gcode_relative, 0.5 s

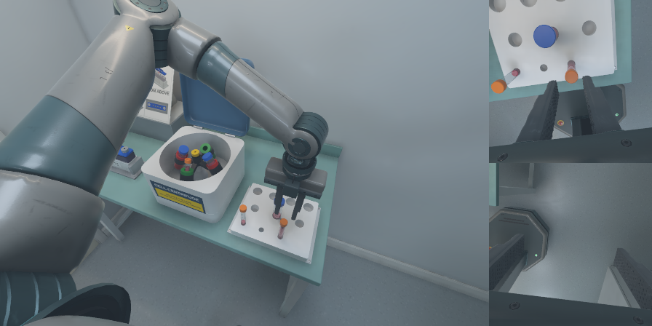R 417 -438 480, 0 0 -100, 0 -100 0, 128. L 466 32 178, -1 0 -100, -2 -100 0, 35. Base. Head 21 45. Camera 130 25 686, 66 25 -71, 35 -94 0

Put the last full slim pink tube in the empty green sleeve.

T1 G91 G1 X0.0 Y0.3 Z0.1
T2 G91 G1 X-1.0 Y0.1 Z-36.7 A0.1 B0.0 C0.0 S35.1
